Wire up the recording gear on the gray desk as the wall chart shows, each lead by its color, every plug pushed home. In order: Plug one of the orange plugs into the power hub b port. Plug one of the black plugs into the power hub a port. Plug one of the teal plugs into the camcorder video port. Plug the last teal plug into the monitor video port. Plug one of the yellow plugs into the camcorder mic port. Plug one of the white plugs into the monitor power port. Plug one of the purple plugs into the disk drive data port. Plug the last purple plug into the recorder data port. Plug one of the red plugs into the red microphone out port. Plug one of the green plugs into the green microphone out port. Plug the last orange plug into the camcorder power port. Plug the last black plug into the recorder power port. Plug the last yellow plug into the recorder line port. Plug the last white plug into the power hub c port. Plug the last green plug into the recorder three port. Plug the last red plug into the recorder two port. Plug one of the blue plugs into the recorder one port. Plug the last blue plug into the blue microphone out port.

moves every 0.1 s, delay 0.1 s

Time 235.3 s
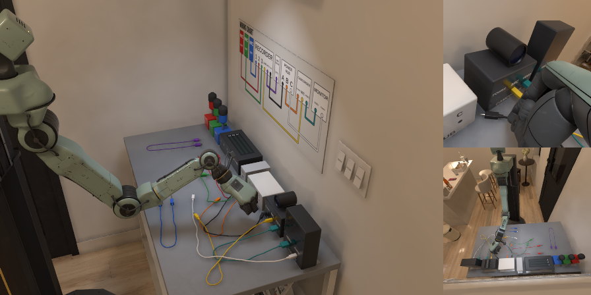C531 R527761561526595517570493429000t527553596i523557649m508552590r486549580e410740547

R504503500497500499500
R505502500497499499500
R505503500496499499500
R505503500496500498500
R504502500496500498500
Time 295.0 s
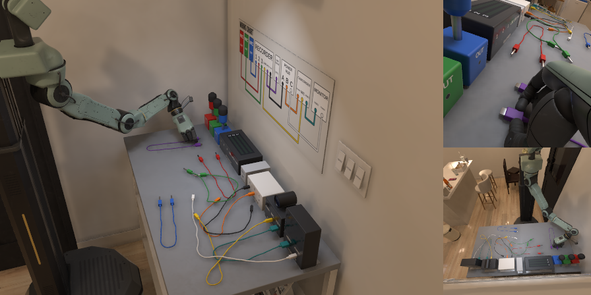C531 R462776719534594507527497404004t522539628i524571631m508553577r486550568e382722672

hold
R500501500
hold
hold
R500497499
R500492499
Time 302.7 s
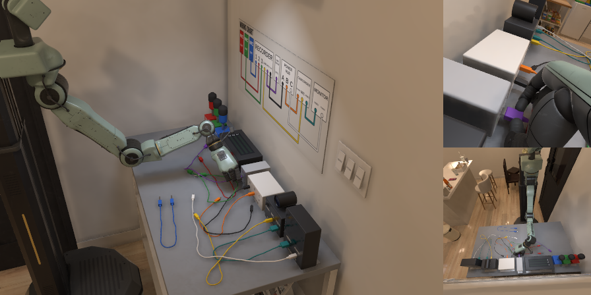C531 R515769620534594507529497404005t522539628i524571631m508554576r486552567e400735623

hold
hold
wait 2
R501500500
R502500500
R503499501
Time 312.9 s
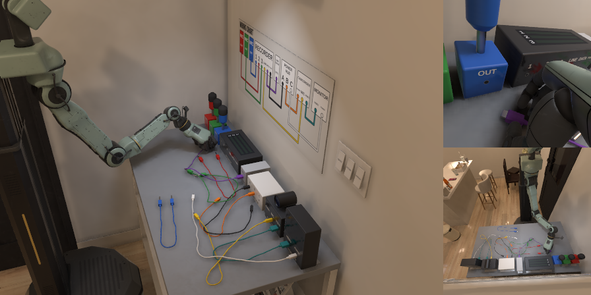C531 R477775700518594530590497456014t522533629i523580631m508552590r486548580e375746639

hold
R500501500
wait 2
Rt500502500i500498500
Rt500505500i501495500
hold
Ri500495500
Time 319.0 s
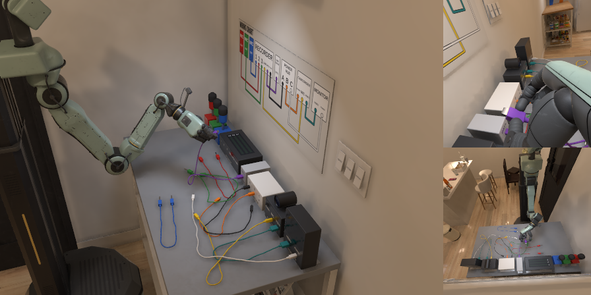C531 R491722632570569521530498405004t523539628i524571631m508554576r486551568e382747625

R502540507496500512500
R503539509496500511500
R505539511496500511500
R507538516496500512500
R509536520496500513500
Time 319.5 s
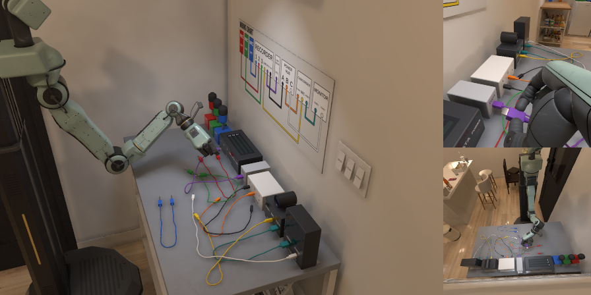C531 R492745637553584514531497405004t523539628i524571631m508554576r486551568e381746626

R511534521496500513500
R512533520496500512500
R511531517497500508500
R511527512499500505500
R509520507500499502500
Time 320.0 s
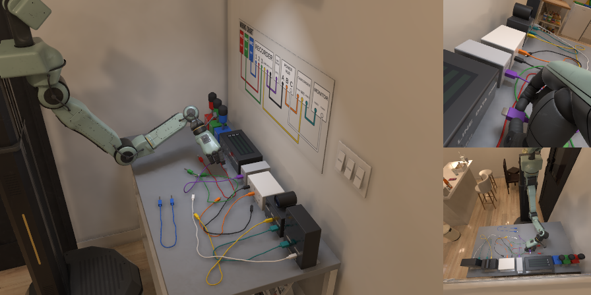C531 R498765647534594508531496405004t523539628i524571631m508554576r486551568e390740633

R506511503
R502505501
hold
R500500499
hold
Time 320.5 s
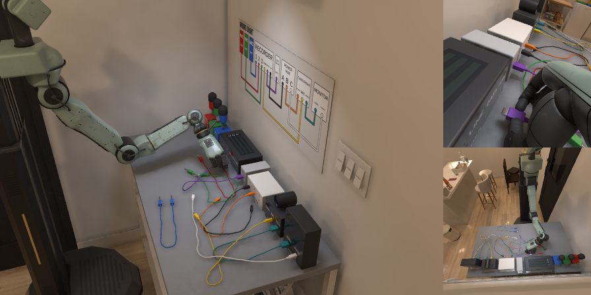C531 R500769648534594508532497405004t523539628i524571631m508554576r486551568e392739634

hold
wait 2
R501500501
hold
R502499501
R503499501
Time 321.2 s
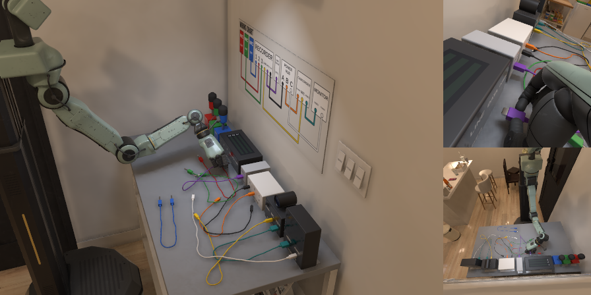C531 R500770648534594508532497405004t523539628i524571631m508554576r486551568e392738634

R504499501500501500500
R505500501
R505500502i503483490r500501499
R504499502
R503499501
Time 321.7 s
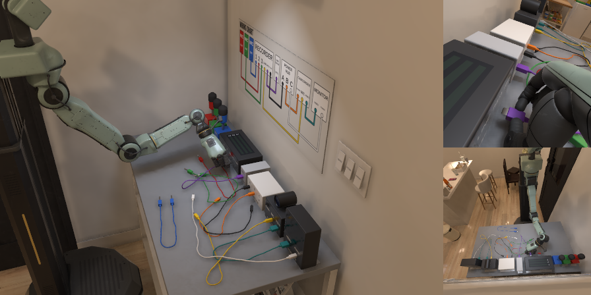C531 R502769649534594508531497405004t523540628i527571631m508554576r486551568e394737635

R502500501501500500500
R502500501
R502499500t504516492i494484489
R501499500
R501499501
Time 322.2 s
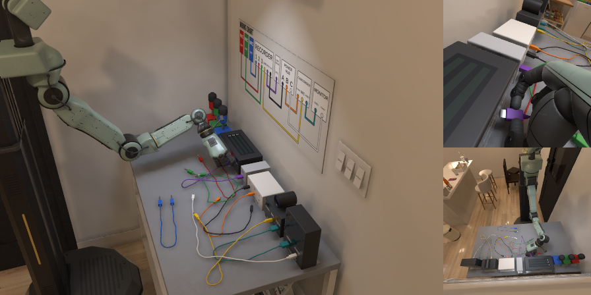C531 R504769650534594509531498405003t522539629i532569631m508554576r486552567e395736635

R502500501
R502500501
R502500501
R502499501t505516492i501484489
R500500500
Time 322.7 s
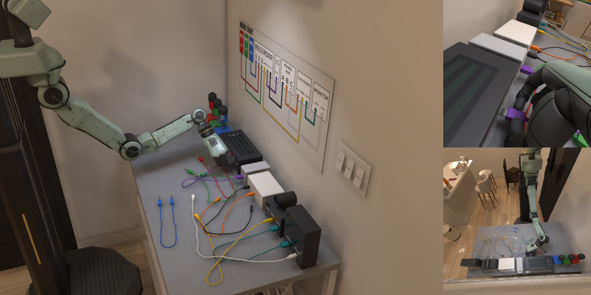C531 R505769650534594508531498405004t523539629i527570631m508554576r486552567e396735636

Ri503485490
hold
hold
hold
Rt502516493i500484490
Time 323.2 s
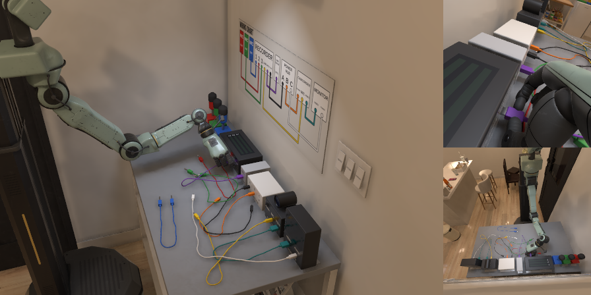C531 R505769650534594509531498405004t525539628i528570630m508554576r486552567e396735635

R500499501
R501499500
Rt502517492i503485491
R502500500
R503500501
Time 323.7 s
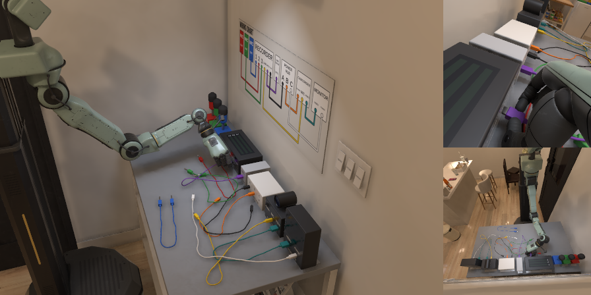C531 R505769650534594509531498405004t525539629i524570630m508554576r486552567e396735636

R504499501
R505499501
hold
R504500500
R505500501
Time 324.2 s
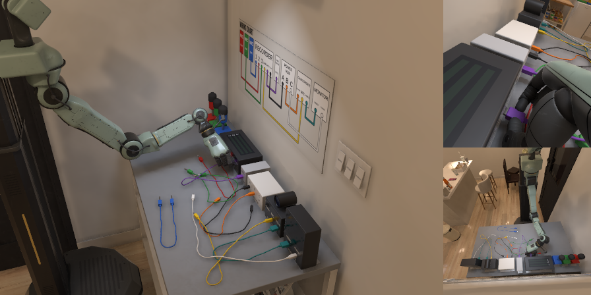C531 R505769650534594508531497405004t525539629i524570630m508554576r486552567e397735636

R505499501
R505500501
R506500501
R506500502
R506500502
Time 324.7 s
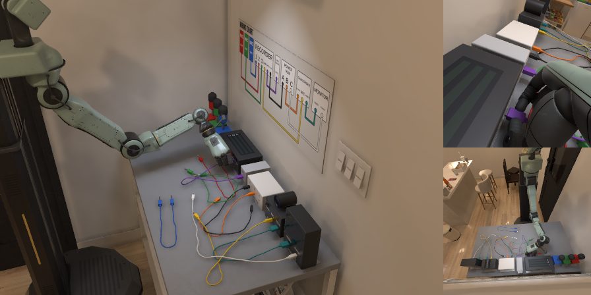C531 R506769650534594508531497405004t524539629i524570630m508554576r486552567e398734636

R506500502
hold
R506500502
R507500502
R501501500
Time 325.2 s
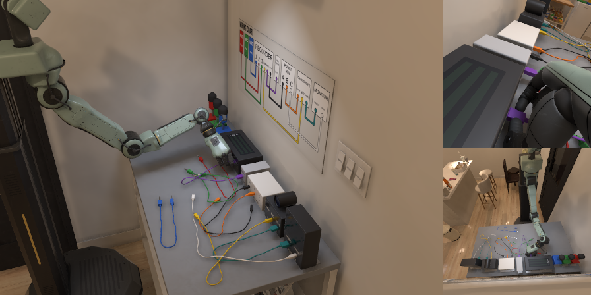C531 R507769651534594508531497405004t523539628i524571630m508554576r486552567e398733637

R500500500
hold
hold
hold
hold
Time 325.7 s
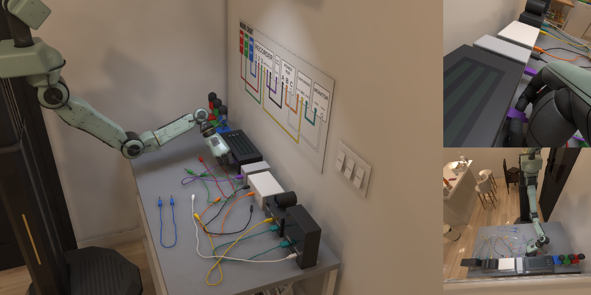C531 R507769651534594509531498405004t524539629i524571630m508554576r486552567e398734636

hold
R500500500
R499500500
R498500500
hold
R497500499
hold
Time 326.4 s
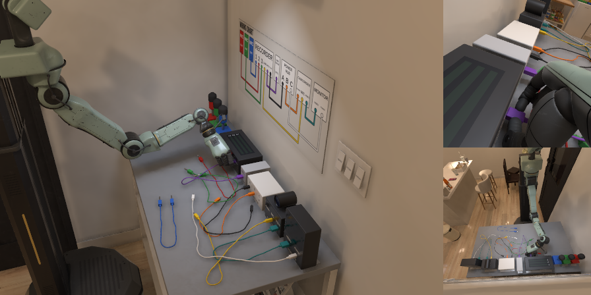C531 R507769651534594509531498405004t525539629i524570630m508554576r486552567e397734636

hold
hold
hold
hold
R500499500
Rt500516492
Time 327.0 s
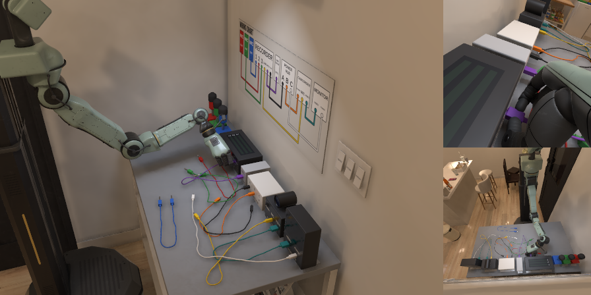C531 R506769651534594509531498405004t525539629i524570630m508554576r486552567e397734636

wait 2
Rt501510496i502490495
Rt500502499i500498499
Rt500499500i500501500
R499500500
Rt501499500i500501500
hold
Rt500495501i499504500
Rt499494499i499507499m500499505r500498505
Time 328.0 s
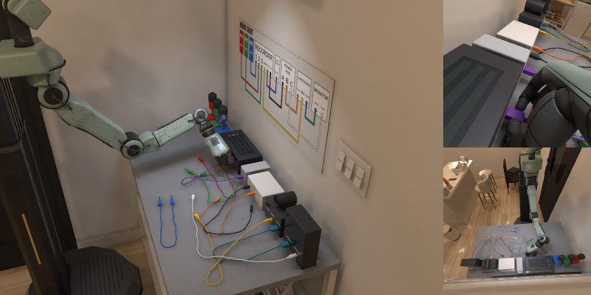C531 R506769651534594509531498405007t525537629i524573631m508554576r486552567e397734636

Rt498496499m500500507r500497508
Rt498500500i500503500m500500507r500497508
Rt498502500m500500507r500499507
Rm500499506r500500505
hold
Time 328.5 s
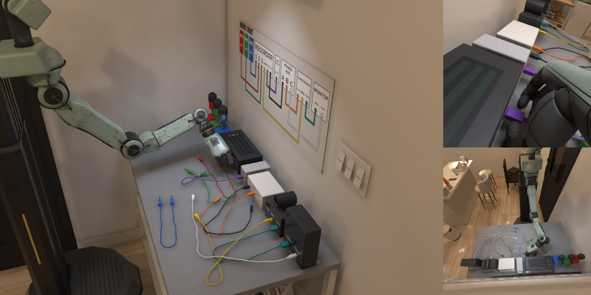C531 R506769651534594509531498405014t523533629i523579630m508553585r486548576e397734636

Rm500500502
Rm500500501
R499498499
R497494498
R493488497
R490481497
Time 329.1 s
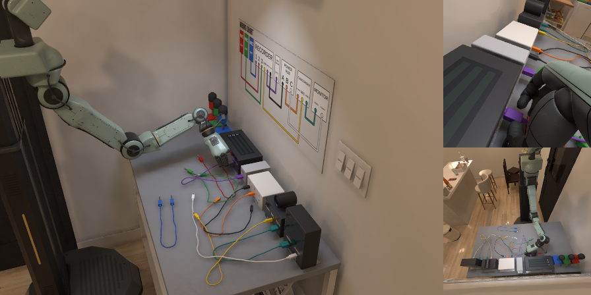C531 R506768650534594509531498405013t523534628i523579631m508552589r486549579e397734636

R487478499500498500500
R486482502500492500500
R486490505500486500500
R486496507500484500500
R486498507500484500500
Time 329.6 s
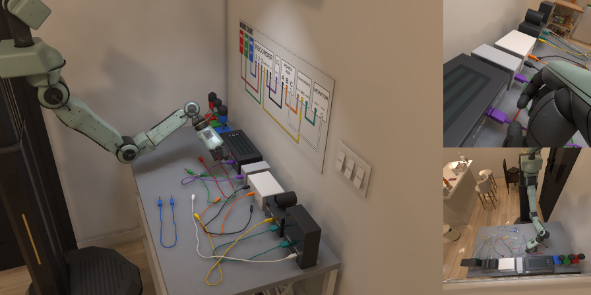C531 R498759651533594513542498409013t522534628i523579631m508552589r486549579e391739634

R487498508500483500500
R487498508500483500500
R487498507501483500500
R487498507501483500500
R487498508500483500500
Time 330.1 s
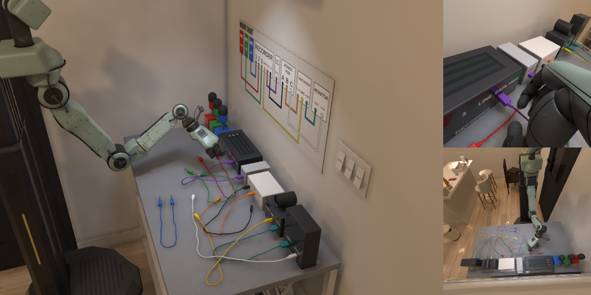C531 R491758655528594521567497425013t522534628i523579631m508552589r486549579e382746629

R487498508500483500500
R488499508501483500500
R488500507501483500500
R490502506501483500500
R492504505500483500500
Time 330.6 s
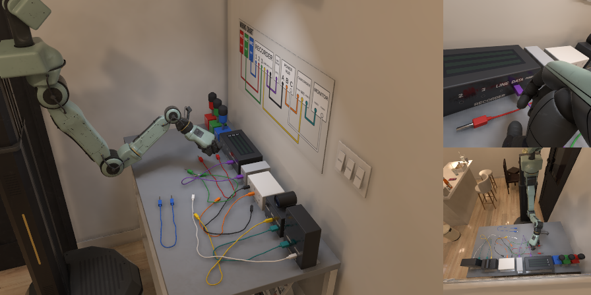C531 R483757661518594530589497454013t522534628i523579631m508552589r486549579e376749624

R493506504500483500500
R493507505500483500500
R494507504500483500500
R494507504500483500500
R494507504500483500500
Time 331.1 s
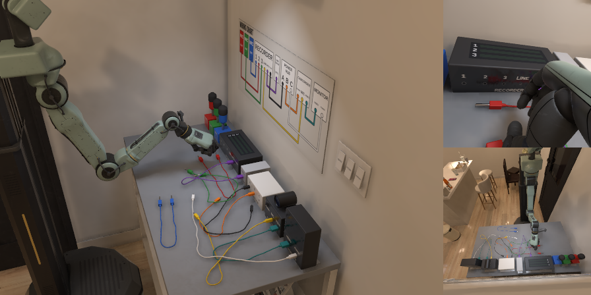C531 R478760664508594534599497486013t522534628i523579631m508552589r486549579e373751619

R494507505500483500500
R494507505500483500500
R493507505500483500500
R494507505500483500500
R494507505501484500500
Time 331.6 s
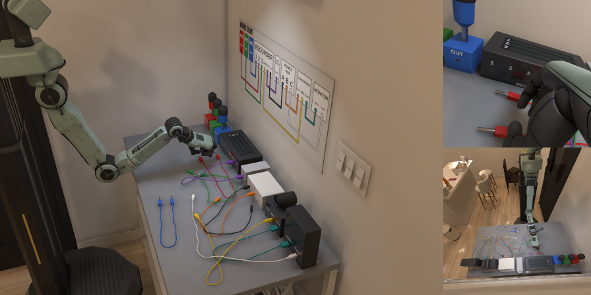C531 R475764666498594534599497516013t522534628i523579631m508552589r486549579e374751617

R495511503500488500500
R497513502500492500500
R499513501
R499510500
R499505500
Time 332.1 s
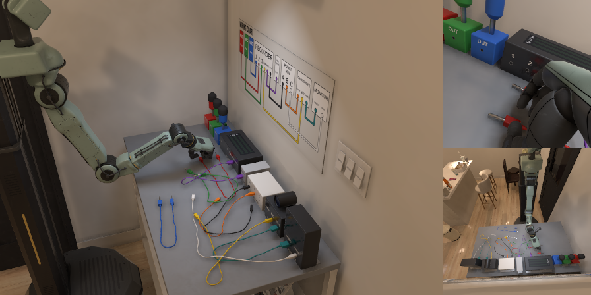C531 R472770668490594532592496539013t522534628i523579631m508552589r486549579e374751616

R500501500500500500500
hold
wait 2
R501500500
R502501500
R502503500
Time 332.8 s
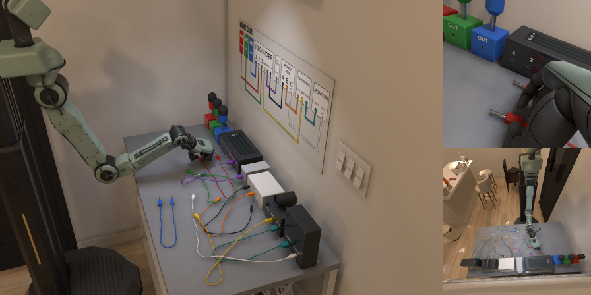C531 R472771668490594532592497539013t522534628i523579631m508552589r486549579e374751616

R501504500
R501505500500501501500
R501505500
R501505500
R500505500
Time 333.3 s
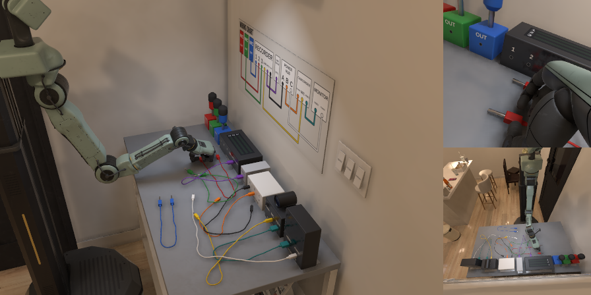C531 R472773668489594533592498538013t522534628i523579631m508552589r486549579e374751616

R500505500
R500504500
R500503500
R500502500
hold
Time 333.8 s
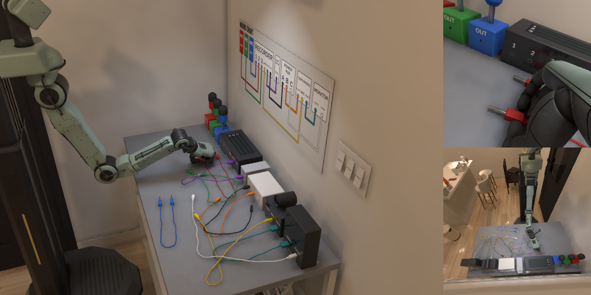C531 R473776668489594533592497538013t522534628i523579631m508552589r486549579e373751615

hold
Rt500502500i500497500
Rt500504500i500495500
Rt500504500
Ri501495500
Rt500502500i501495500
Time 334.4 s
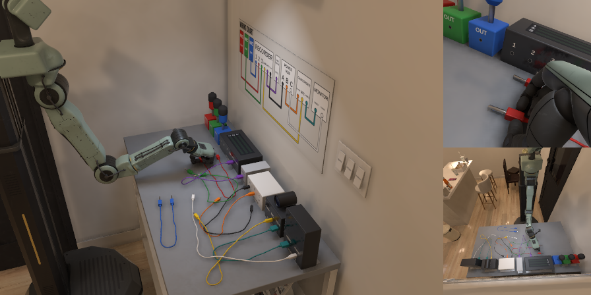C531 R473776668489594533592497538008t523537629i524575631m508552589r486549579e373751615

Ri501495500
Rt499502500i500495500
Rt500499499i500498499
R500501500t500506497i501493496m500500498r500500498
Rt502513493i503488492m500500496r500500496
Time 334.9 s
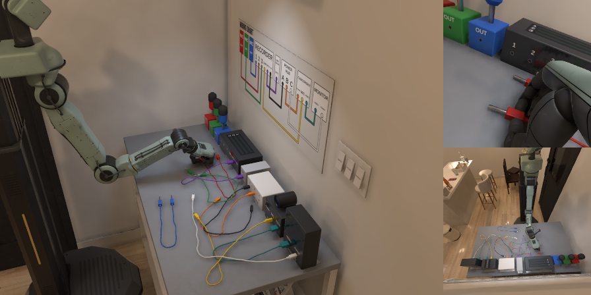C531 R473776668489594533592497538004t522539629i524570631m508552589r486549579e373751615

R500501500t502516492i503486491
R500501500t502515493m500500496r500500497
R500501500t502516493i502484491m500500496r500500497
R500502500m500500496r500500497
Rm500500496r500501497
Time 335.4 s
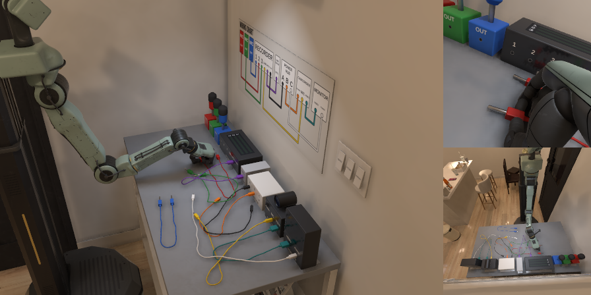C531 R473777668489594533592497538002t523540627i526569630m508552583r486549574e373751615

Rm500500496r500501497
R500501500
Rm500501497r500501497
hold
hold
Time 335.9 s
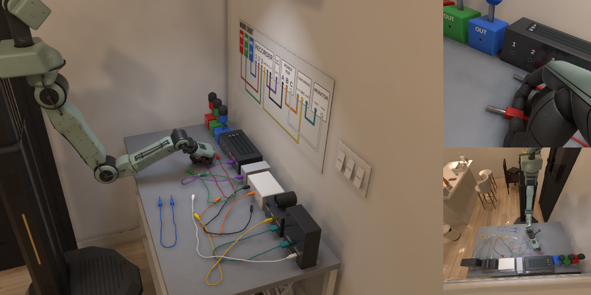C531 R473777668489594533592498538001t523540628i529568630m508553578r486550570e373751615

Rt502516492m500501499r500501499
hold
hold
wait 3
R500498500
R499494501
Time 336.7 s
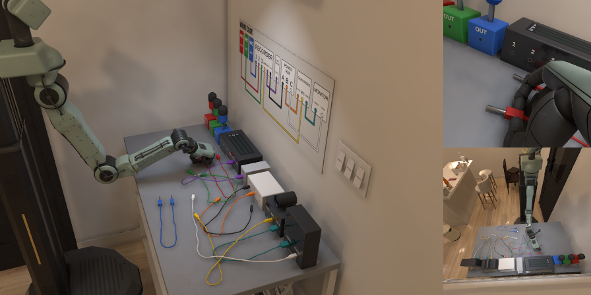C531 R473777668489594533592497538002t523540628i529568630m508554576r486551568e373751615

R498487503
R495484506500501500500
R491485512501506501500
R488489518501512503500t503516493
R485493522500514503500
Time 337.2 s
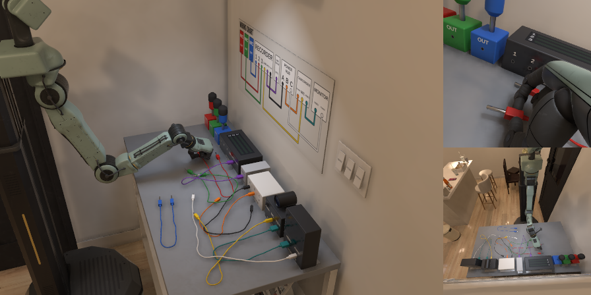C531 R470770671490594534594498534002t523540628i529568630m508554576r486551568e373751617

R482495524500514504500
R482496525501514504500
R482496526501515503500
R481497526501515504500
R481497526501514504500
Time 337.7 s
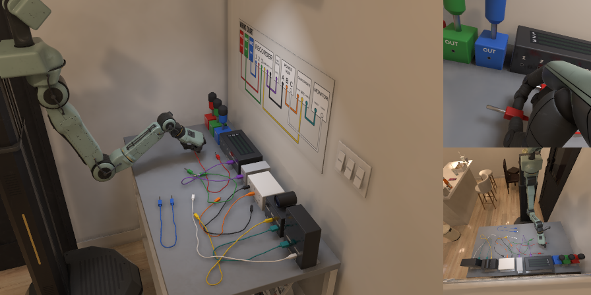C531 R462767683493593537600504509002t524541628i529568630m508554576r486551568e366753622

R482497525500514504500
R483497524500514504500t504516492i499484490
R486497524501514504500
R489498524502514505500
R491500523502514506500i503485491
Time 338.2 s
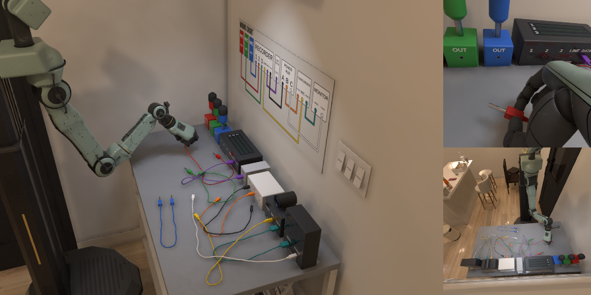C531 R453766697498592539598511481002t524540628i526569631m508554576r486551568e365752629

R493501522502514506500
R495500521502514506500
R495500521502514507500
R494500521502514507500
R494500520502514506500
